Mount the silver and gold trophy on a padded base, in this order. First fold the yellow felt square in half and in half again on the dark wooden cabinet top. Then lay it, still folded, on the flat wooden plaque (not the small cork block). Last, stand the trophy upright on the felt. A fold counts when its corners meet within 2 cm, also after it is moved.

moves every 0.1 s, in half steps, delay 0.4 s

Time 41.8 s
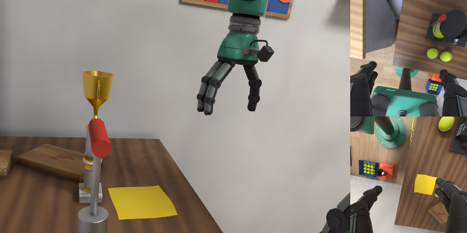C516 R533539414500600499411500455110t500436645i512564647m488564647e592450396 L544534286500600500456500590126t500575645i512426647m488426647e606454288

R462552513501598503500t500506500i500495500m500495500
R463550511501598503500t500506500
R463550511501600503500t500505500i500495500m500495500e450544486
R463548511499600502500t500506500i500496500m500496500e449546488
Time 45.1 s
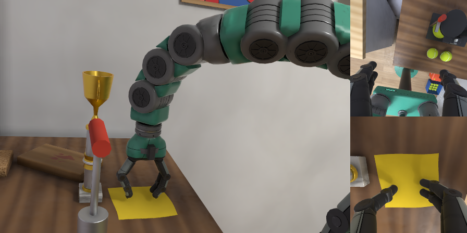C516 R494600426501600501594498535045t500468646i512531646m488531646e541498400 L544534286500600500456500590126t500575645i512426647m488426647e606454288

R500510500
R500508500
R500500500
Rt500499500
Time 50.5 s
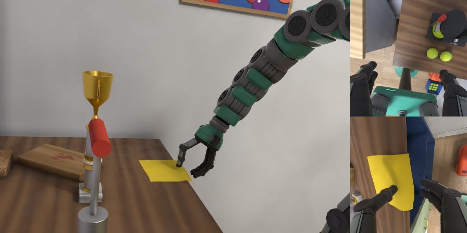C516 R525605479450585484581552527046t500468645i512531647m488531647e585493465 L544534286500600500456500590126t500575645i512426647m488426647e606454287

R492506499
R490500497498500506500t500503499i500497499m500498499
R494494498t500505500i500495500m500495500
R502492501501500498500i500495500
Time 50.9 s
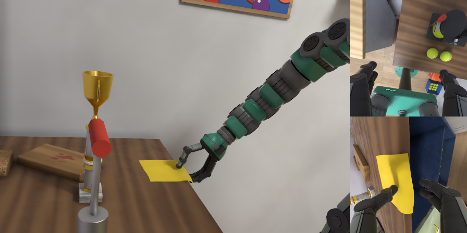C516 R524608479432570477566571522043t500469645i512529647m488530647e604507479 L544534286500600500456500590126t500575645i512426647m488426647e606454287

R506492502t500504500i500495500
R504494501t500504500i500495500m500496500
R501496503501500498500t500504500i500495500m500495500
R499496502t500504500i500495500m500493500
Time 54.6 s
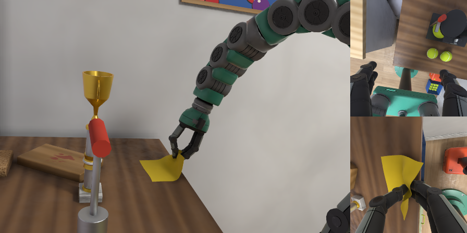C516 R515594477473596491591528530000t500491646i512503647m488504647e565486445 L544534286500600500456500590126t500575645i512426647m488426647e606454288

R475502492509500465500
R473504491509502465500
R475506494510502468500e448554530
R476508496510502470500e445556527
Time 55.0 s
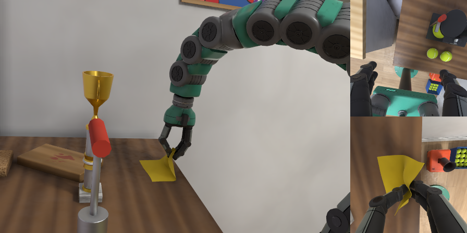C516 R511593475499600500595501531000t500491646i512503647m488504647e552493436 L544534286500600500456500590126t500575645i512426647m488426647e606454288

R478512497509502471500e442562523
R478512497509502473500e442566517
R478514497508502475500e436560503
R479514500506502481500e436542490
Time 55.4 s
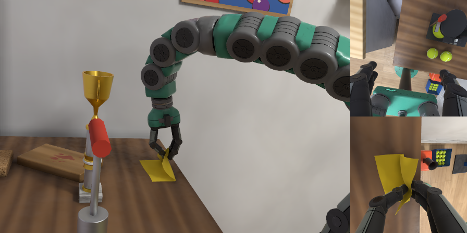C516 R507593473524597508592475529000t500491646i512503647m488504647e542503439 L544534286500600500456500590126t500575645i512426647m488426647e606454288

R481514500505502485500e442524479
R489516496504502487500e448518473
R496518492502500488500e462516475
hold
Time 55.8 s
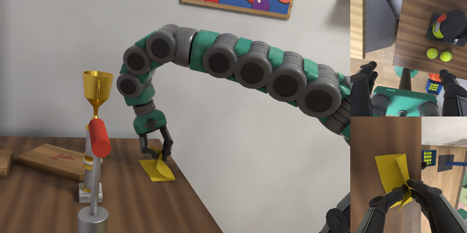C516 R502595473542590513586456526000t500491646i512503647m488504647e529516443 L544534286500600500456500590126t500575645i512426647m488426647e606454288

hold
R500498500502500501500
L500500500
R500500500
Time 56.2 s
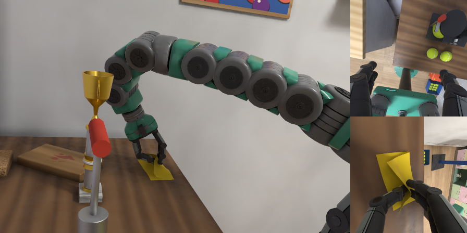C516 R500598473551585514582447523000t500491646i512503647m488504647e519521438 L544534286500600500456500590126t500575645i512426647m488426647e606454288

L500500500
hold
R498500499499500502500i500497498m500498498
R498500499498500508500t500500499i500502499m500503499
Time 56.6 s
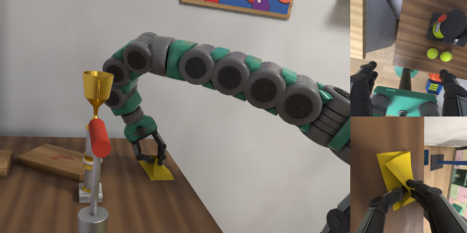C516 R500598472551584515581447523000t500491646i512503647m488504647e518521438 L544534286500600500456500590126t500575645i512426647m488426647e606454287

R496498499496500513500t500499499i500505499m500505499
R496498499493500521500t500492500i500512500m500511500
R496500499493500523500t500497500i500507500m500505500
R496496499494500525500t500493500i500509500m500508500
R497498497494500525500t500497500i500504500m500504500
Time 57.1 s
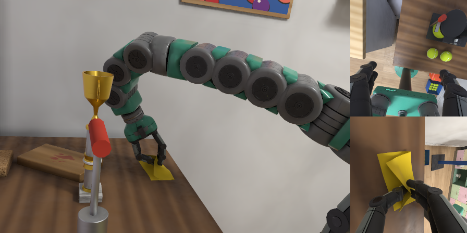C516 R500599472550586514582448523000t500491646i512504647m488504647e519519438 L544534286500600500456500590126t500575645i512426647m488426647e606454287

R496494499491500527500t500492500i500509500m500509500
R496494501492500525500t500496500i500504500m500504500
R494496498494500525500t500492500i500508500m500508500
R496494499495500523500t500496500i500504500m500504500
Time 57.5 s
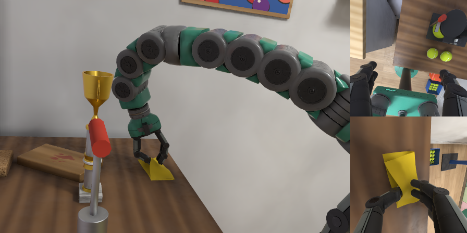C516 R499598472536593510589463525010t500486645i512513647m488512646e525510439 L544534286500600500456500590126t500575645i512426647m488426647e606454288

R498494499494500517500t500493500i500507500m500507500
R498500499496500511500
hold
hold
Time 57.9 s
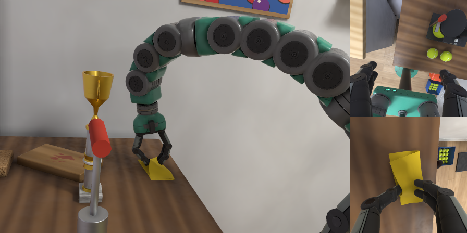C516 R497598471519598505594481527024t500479645i512520647m488520646e534501440 L544534286500600500456500590126t500575645i512426647m488426647e606454287

hold
hold
R504498501499496502500t500502500i500498500m500499500
R508498502498492506500t500507498i500495499m500495499
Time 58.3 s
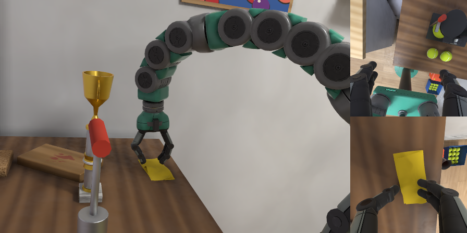C516 R497597471510600503596490527037t500472645i512526647m488526646e538498441 L544534286500600500456500590126t500575645i512426647m488426647e606454287

R511498504498488508500t500504500i500496500m500496500
R516500503497486510500t500507498i500494499m500494499
R514506502498488508500t500500501i500499501m500500501
R508512502498492506500t500503500i500497500m500498500
R504522501t500509498i500492498m500493498
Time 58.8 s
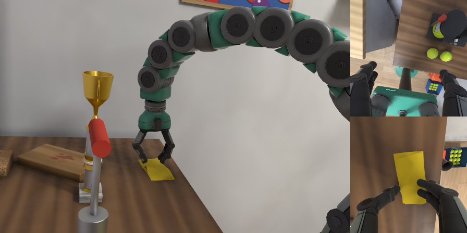C516 R497597472507600502595493531031t500476645i512524646m488524646e540496442 L544534286500600500456500590126t500575645i512426647m488426647e606454287

R504524501t500499501i500501500m500499500
R502522501i500503501
R500516500i500504501
R498510499
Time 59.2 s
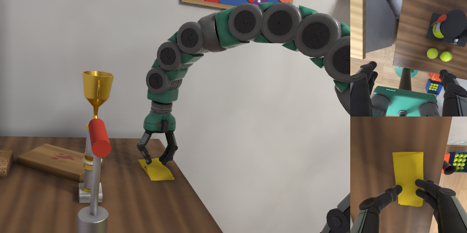C516 R500598472502600501593498538025t500479645i512521646m488521646e544495443 L544534286500600500456500590126t500575645i512426647m488426647e606454287

R498502499t500498500i500501500m500502500
R500490500500492500500
R502478501500478500500t500495500i500503500m500503500
R504480501500452500500i500503500m500503500
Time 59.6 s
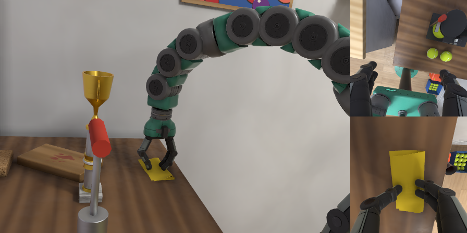C516 R500602472502600501592498538025t500479645i512521647m488521646e543497444 L544534286500600500456500590126t500575645i512426647m488426647e606454287

R506490500500430500500i500503500
R507496498500416500500t500496500i500504500m500504500
R506496500500414500500t500497500
R506496500500414500500t500495500i500505500m500506500
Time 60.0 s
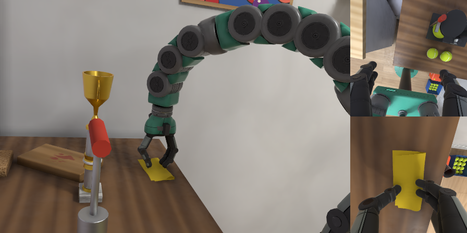C516 R500600472501600501588498548030t500475645i512523647m488523646e544495444 L544534286500600500456500590126t500575645i512426647m488426647e606454287

R508496501500414500500t500498500i500503500m500503500
R508496501500414500500t500495500i500506500m500506500
R506496500500414500500t500497500i500503500m500503500
R508498501500416500500t500494500i500506500m500506500
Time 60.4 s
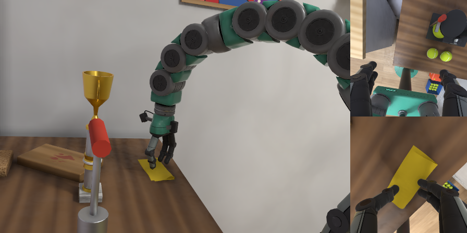C516 R502599472501600502546498589038t500471645i512527647m488527646e546494444 L544534286500600500456500590126t500575645i512426647m488426647e606454287

R509500499500420500500t500497500i500503500m500503500
R506508500500440500500t500496500i500504500m500504500
R503516499498462499500i500503500
R503520499499482497500
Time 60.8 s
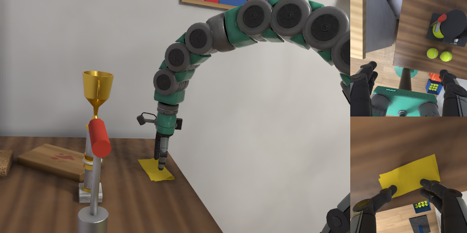C516 R503598472499600502485498599048t500467645i512532647m488532646e549493445 L544534286500600500456500590126t500575645i512426647m488426647e606454287

R503520499
R500514500
R500510500
R500504500
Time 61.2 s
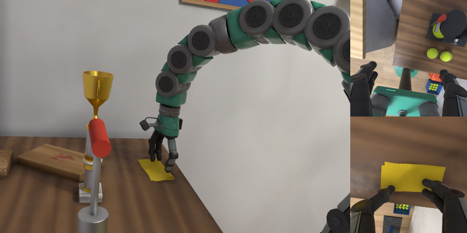C516 R504600472499600501449499586056t500463645i512536647m488536646e551493447 L544534286500600500456500590126t500575645i512426647m488426647e606454287

hold
hold
R502502501500512500500
R503502499500526500500
R503502497502542501500
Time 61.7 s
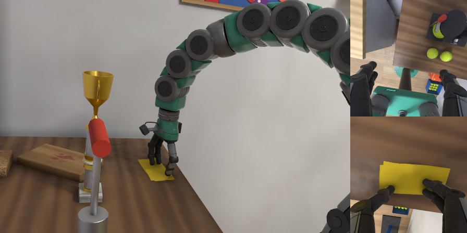C516 R504602472499600501448499585057t500462645i512537647m488536646e550495447 L544534286500600500456500590126t500575645i512426647m488426647e606454287

R503502497502554501500
R504502499500562500500t500499501
R503502499499564502500
R503502499501562503500
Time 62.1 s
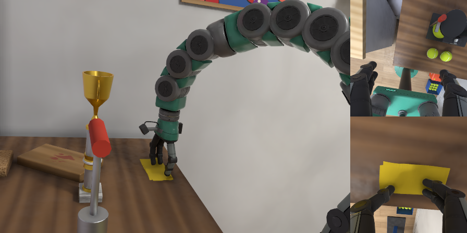C516 R505602472500600501458499591057t500462645i512537647m488536646e550495447 L544534286500600500456500590126t500575645i512426647m488426647e606454288

R503504499502562501500i500501500
R502504501500562500500
R502504501500562500500
R503504499502564501500i500500501
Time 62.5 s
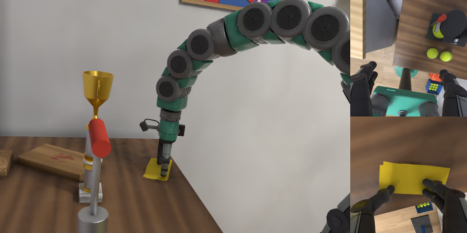C516 R506602471500600501500499600057t500462646i512537647m488536646e550494446 L544534286500600500456500590126t500575645i512426647m488426647e606454288

R503504499503562499500i500500501
R502504501503562499500t500499500i500499500
R502504501502560501500i500500499
R503504499502550501500
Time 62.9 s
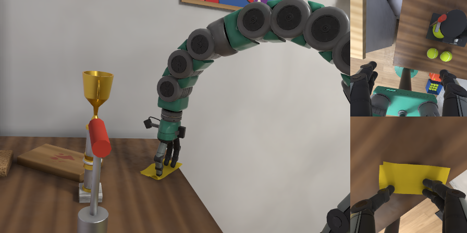C516 R507602471501600501543499590058t500462646i512537647m488536646e549494445 L544534286500600500456500590126t500575645i512426647m488426647e606454288

R502504501500542500500i500501500
R500502500501536498500
R500502500503530499500
R499504502503518499500t500501500
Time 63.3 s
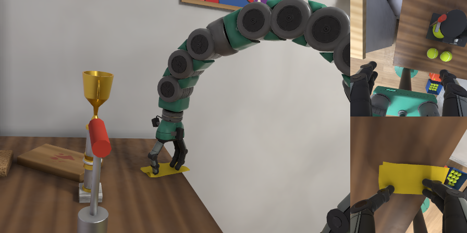C516 R508602471501600501576499565058t500461646i512536646m488536646e549493443 L544534286500600500456500590126t500575645i512426647m488426647e606454288

R499502502
R497494501500502500500
R499484502
R510482507499504502500t500504500i500497500m500497500
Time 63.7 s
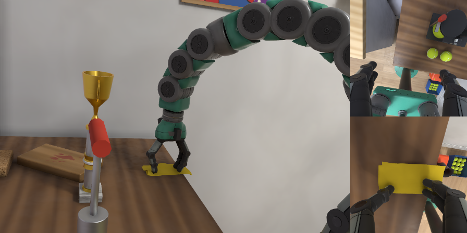C516 R508602470502600501589498546059t500461646i512537647m488536646e548493442 L544534286500600500456500590126t500575645i512426647m488426647e606454288

R523486514498508506500t500508499i500494500m500494500
R538494520495510509500t500501500i500499500m500499500
R548498526494512513500t500506499i500495499m500495499
R554498528494514513500t500500501i500498500m500499500
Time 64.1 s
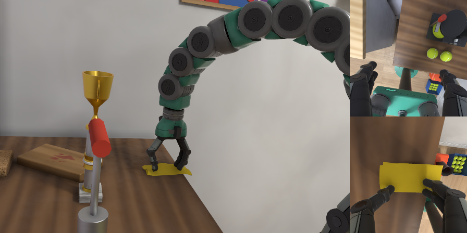C516 R508600471501600501590498544058t500462646i512537647m488536646e549492442 L544534286500600500456500590126t500575645i512426647m488426647e606454288

R554496528496514513500t500503500i500497500m500498500
R543500522496512511500t500499500i500499500
R532502517498508508500
R515500511499504504500
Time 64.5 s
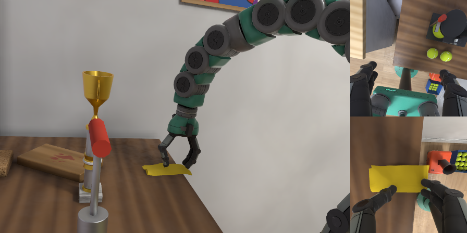C516 R517599475494600498593507537047t500468645i512532646m488532646e558489447 L544534286500600500456500590126t500575645i512426647m488426647e606454287

hold
hold
R500502500498500508500
R501506503495500515500
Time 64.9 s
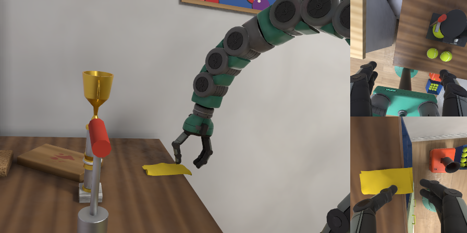C516 R525599479486599496594514530046t500468645i512531646m488531646e570487454 L544534286500600500456500590126t500575645i512426647m488426647e606454287

R503512503492498525500
R504518501490498530500
R501518503489498534500
R501518503488498536500e601554566
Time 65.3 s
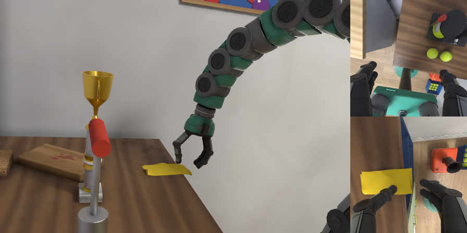C516 R524599480483598495594518529046t500467645i512531646m488531646e572487455 L544534286500600500456500590126t500575645i512426647m488426647e606454287

R503518505488498536500e602566562
R502518501489498534500m500501500e598576555
R501518503489498534500t500503500i500498500m500499500e592584546
R499518504489498534500t500502500i500499500
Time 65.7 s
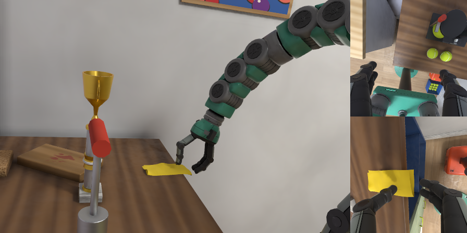C516 R524603480462592487587540529046t500467645i512531646m488531646e587492465 L544534286500600500456500590126t500575645i512426647m488426647e606454287

R497516503490498532500t500502500i500498500m500498500
R494512500491498529500t500502500e548572520
R490504499t500501500m500500501e518536510
R490498497498500506500t500503500i500498500m500499500e497506503
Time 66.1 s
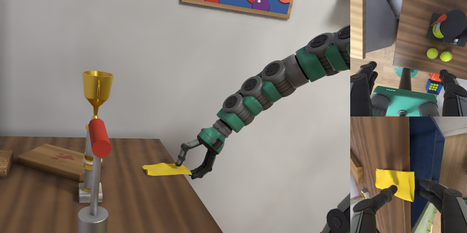C516 R524606480441578479574563526045t500469645i512530646m488531646e607507477 L544534286500600500456500590126t500575645i512426647m488426647e606454287

R495494496t500504500i500496500m500496500e491490501
R502496501t500504500i500496500m500495500e493486502
R503494503501500498500t500504500i500496500m500495500
R504494501t500504500i500496500m500495500
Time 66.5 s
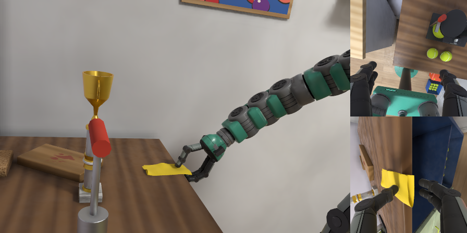C516 R522608480430567475563575523042t500470645i512529646m488530647e618521481 L544534286500600500456500590126t500575645i512426647m488426647e606454287

R504494501501500496500t500504500i500496500m500495500
R502496501t500504500i500494500m500495500
R497496501501500496500t500504500i500496500m500495500
R496494501t500504500i500496500m500495500
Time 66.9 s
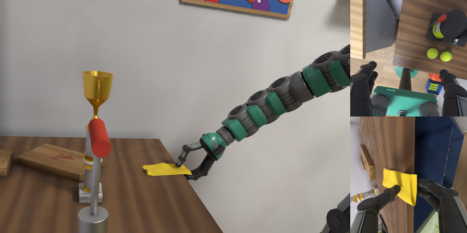C516 R522606480430567475563574523032t500475645i512524646m488525646e616519481 L544534286500600500456500590126t500575645i512426647m488426647e606454288

R496494499501500498500t500504500i500496500m500495500
R496496499501500498500t500504500i500496500m500495500
Rt500504500i500496500m500495500
Rt500504500i500496500m500495500
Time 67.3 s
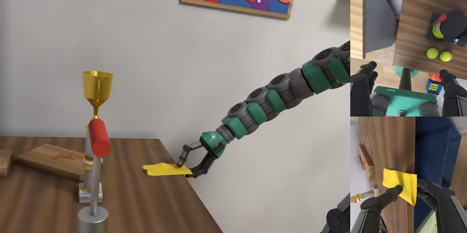C516 R522606480432569476565573523022t500480645i512519646m488519646e615516481 L544534286500600500456500590126t500575645i512426647m488426647e606454288

Rt500504500i500496500m500495500
Rt500504500i500496500m500495500
Rt500504500i500496500m500495500
Rt500504500i500496500m500495500
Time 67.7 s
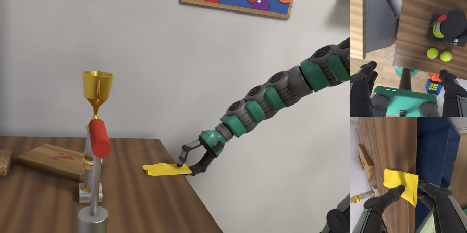C516 R522605480432569476565572524012t500485645i512515646m488513647e613515480 L544534286500600500456500590126t500575645i512426647m488426647e606454288

Rt500504500i500496500m500495500
Rt500505500i500495500m500494500
R500500500t500501500i500494500m500494500
Rt500501499i500493499
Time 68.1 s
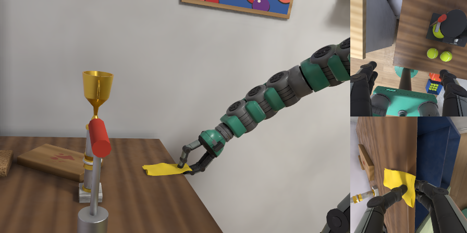C516 R522605480432569476565572524002t500489645i512510646m488508647e613515480 L544534286500600500456500590126t500575645i512426647m488426647e606454288

Ri500492499
Rt500506498i500497498m500495498
Rt500507498i500498498
Rm500496498
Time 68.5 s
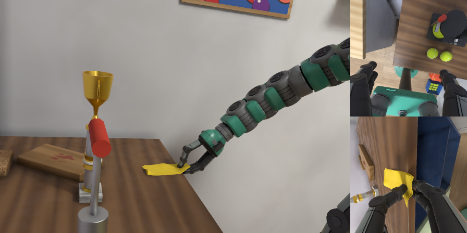C516 R522605480432569476565572524000t500489647i512507648m488504648e614515480 L544534286500600500456500590126t500575645i512426647m488426647e606454288

hold
hold
R498492499502500494500
R494482498504500487500
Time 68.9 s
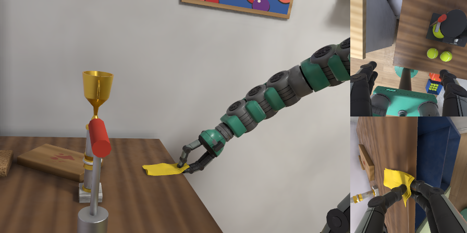C516 R522605480432569476565572524000t500488647i512506647m488503648e614515480 L544534286500600500456500590126t500575645i512426647m488426647e606454288

R489470496507500477500
R487462496509500471500
R483464493510500468500
R482474490511500466500
R480482491512500464500
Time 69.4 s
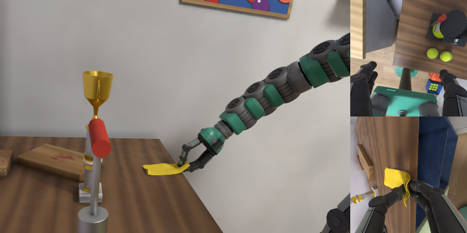C516 R521603480435572477568569524000t500490646i512505647m488503648e610510479 L544534286500600500456500590126t500575645i512426647m488426647e606454288

R478482495511500466500
R477482493511500466500
R478486491513500466500
R476490490513500466500
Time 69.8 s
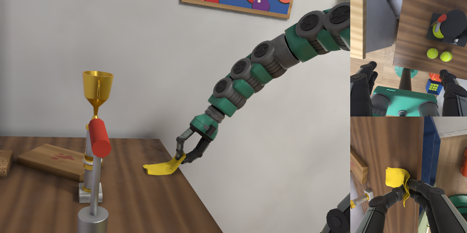C516 R519596479453587483582550529000t500490646i512505646m488503648e592493468 L544534286500600500456500590126t500575645i512426647m488426647e606454288

R475492492511500466500
R475496492511500466500
R475498492511500466500
R475498492511500466500
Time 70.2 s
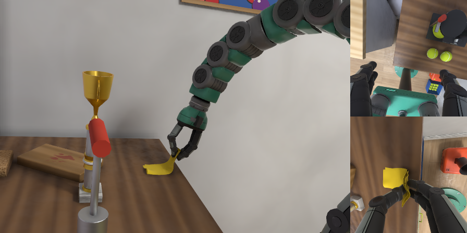C516 R515593478476597491591526532000t500490646i512505646m488503648e570486454 L544534286500600500456500590126t500575645i512426647m488426647e606454288

R477500493511500466500
R477504493511500466500
R475504492513500466500
R475512492512500464500
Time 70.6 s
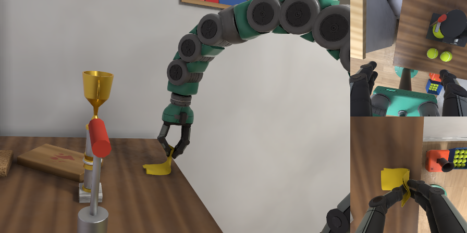C516 R510592476501600499594500533000t500490646i512505646m488503648e552488444 L544534286500600500456500590126t500575645i512426647m488426647e606454288

R473512491511500466500
R475516492510500470500
R477518493508500475500e441570494
R480520496506500481500e440556483
